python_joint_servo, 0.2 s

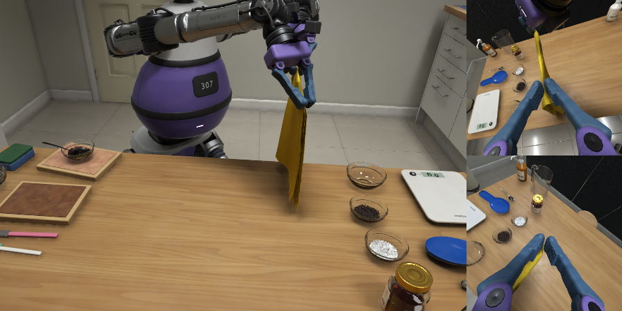R joints 107 11 -90 34 67 -67 -139, 805 -236 1058, 72 -19 -67, -26 -97 0, 2. L joints 106 6 -86 63 -93 49 17, 668 -102 1060, 57 -58 -58, -71 -70 0, 3. Torso joints 82. Camera 1231 -802 1356, -64 56 -53, 65 76 2
right.servo_j([1.860, 0.188, -1.577, 0.588, 1.161, -1.172, -2.424])
right.gripper.move(0.002)
left.servo_j([1.847, 0.107, -1.503, 1.094, -1.616, 0.851, 0.300])
left.gripper.move(0.003)
torso.move(0.082)

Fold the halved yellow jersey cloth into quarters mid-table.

right.servo_j([1.849, 0.180, -1.573, 0.582, 1.153, -1.129, -2.444])
right.gripper.move(0.005)
left.servo_j([1.842, 0.110, -1.496, 1.071, -1.596, 0.866, 0.261])
left.gripper.move(0.005)
